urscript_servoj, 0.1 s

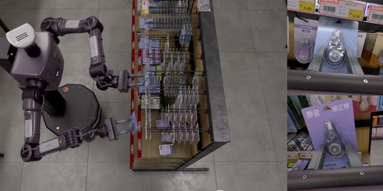R joints 19 78 8 109 -40 -1 94, 613 -358 1216, 92 35 -18, 33 -94 -11, 40. L joints 110 -4 -93 76 -49 -80 143, 654 -129 1283, 97 6 23, 5 -100 5, 41. Torso joints 679. Base. Camera 689 -689 2490, -1 37 -93, 100 8 2
servoj([0.3374, 1.3556, 0.1446, 1.9065, -0.7025, -0.0128, 1.6449]) # right
rq_move(163) # right
servoj([1.9264, -0.0694, -1.6274, 1.3321, -0.8502, -1.3972, 2.5033]) # left
rq_move(160) # left
set_torso([0.679])
set_base([0.000, 0.000, 0.0000])

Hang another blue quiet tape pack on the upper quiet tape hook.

servoj([0.3359, 1.3554, 0.1463, 1.9071, -0.7028, -0.0129, 1.6447]) # right
rq_move(178) # right
servoj([1.9331, -0.0689, -1.6477, 1.3237, -0.8320, -1.3816, 2.5044]) # left
rq_move(178) # left
